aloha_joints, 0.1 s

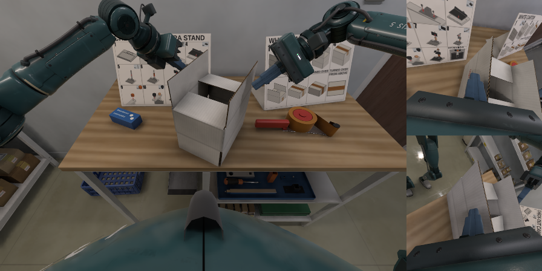R joints 103 46 -103 78 -33 72 39, 516 -145 1109, -12 75 -65, 33 65 68, 0. L joints 78 32 -63 88 73 -66 30, 615 69 1111, 50 -49 -71, -45 -85 27, 0. Torso joints 430. Base. Head 0 48. Camera 108 0 1356, 67 0 -74, 0 -100 0
[1.368, 0.560, -1.095, 1.532, 1.276, -1.155, 0.520, 0.00, 1.795, 0.803, -1.802, 1.365, -0.570, 1.263, 0.676, 0.00, 0.430, 0.000, 0.000, 0.000, 0.002, 0.839]

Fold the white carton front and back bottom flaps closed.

[1.379, 0.574, -1.124, 1.553, 1.273, -1.138, 0.539, 0.01, 1.790, 0.800, -1.819, 1.349, -0.527, 1.257, 0.629, 0.00, 0.429, 0.000, 0.000, 0.000, 0.002, 0.838]
